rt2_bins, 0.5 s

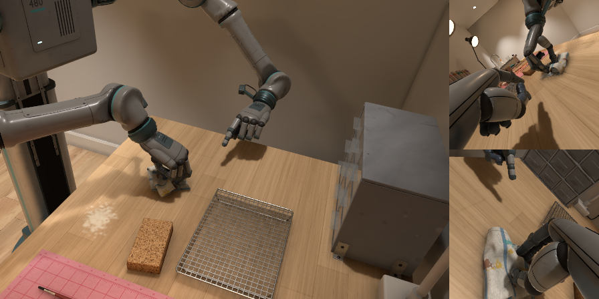R 524 -41 18, -1 1 -100, 93 36 -1, 20, tips 15 30 122, 23 65 123, 6 65 122, -9 31 77, -18 32 68. L 596 150 33, 2 -50 -87, -7 86 -50, 0, tips 32 -78 94, 29 -110 116, 5 -29 74, -8 -26 68, -19 -29 65. Camera 928 -561 603, -37 71 -60, 85 52 9

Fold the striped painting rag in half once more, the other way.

0 128 128 127 127 125 128 152 128 123 128 128 134 128 129 137 128 128 128 128 128 128 129 128 128 128 128 128 128 255 128 128 128 128 128 128 128 128 128 128 128 128 128 128 128
